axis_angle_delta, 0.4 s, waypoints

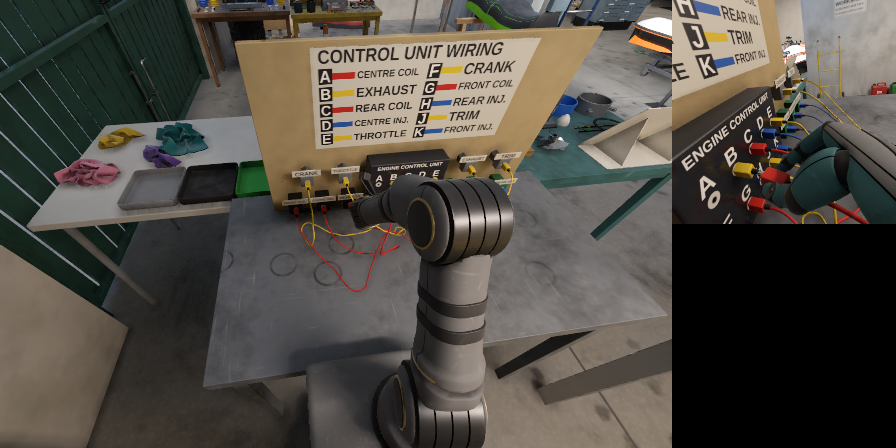R 573 -92 168, 81 -5 -58, -6 -100 0, 3, tips 14 28 104, 13 51 105, 5 38 52. Base. Head -8 49. Camera 16 148 707, 65 -9 -75, -14 -99 0

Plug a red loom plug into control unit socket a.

position: 4.3 1.3 -3.0; rotation: -0.03 -0.14 0.99 3.5; gripper: 0.0; thumb: 0.2 1.5 -0.5; index: 0.3 -1.5 -0.5; middle: 0.0 0.0 0.1
base: 0.0 0.1 0.0
